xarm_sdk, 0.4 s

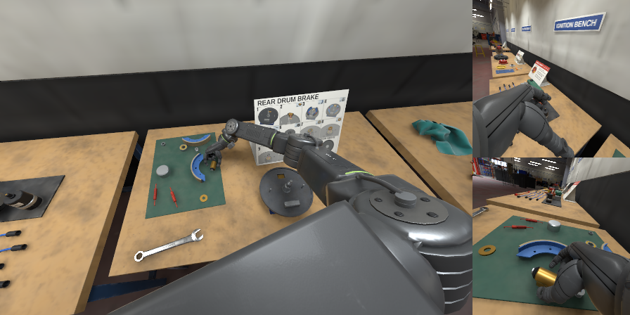R 529 -81 31, -41 23 -88, 49 87 0, 25, tips 13 14 104, 13 65 105, 5 36 62, -9 34 56, -18 32 50. L 366 411 472, 65 -36 -67, -51 -86 -3, 81, tips 13 10 103, 18 -89 104, 3 -89 105, -11 -90 102, -24 -88 86. Base. Head -23 54. Camera 119 -27 645, 53 -23 -81, -39 -92 0
right.set_servo_cartesian([528.8, -81.3, 30.9, 179.8, -28.1, 150.6])
right.set_gripper_position(259)
right.move_thumb(12.7, 13.5, 104.5)
right.move_index(12.8, 64.8, 105.1)
right.move_middle(4.8, 36.5, 62.1)
right.move_ring(-8.9, 33.6, 55.6)
right.move_little(-18.1, 32.4, 50.1)
left.set_servo_cartesian([366.0, 411.4, 471.6, -177.3, -48.1, -32.8])
left.set_gripper_position(850)
left.move_thumb(12.6, 10.3, 103.3)
left.move_index(17.8, -89.0, 104.3)
left.move_middle(3.3, -89.5, 105.3)
left.move_ring(-10.6, -90.1, 102.1)
left.move_little(-23.6, -87.9, 85.7)
base.move(0.0, 0.0, 0.0)
head.move(-22.8, 54.4)

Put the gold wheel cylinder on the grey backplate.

right.set_servo_cartesian([527.9, -81.4, 30.3, 179.8, -28.0, 150.6])
right.set_gripper_position(196)
right.move_thumb(12.6, 18.5, 104.5)
right.move_index(12.8, 60.8, 105.1)
right.move_middle(4.8, 36.5, 62.2)
right.move_ring(-9.2, 33.7, 55.2)
right.move_little(-17.9, 32.3, 50.1)
left.set_servo_cartesian([366.1, 411.3, 471.6, -177.1, -48.1, -32.9])
base.move(0.0, 0.1, 0.0)
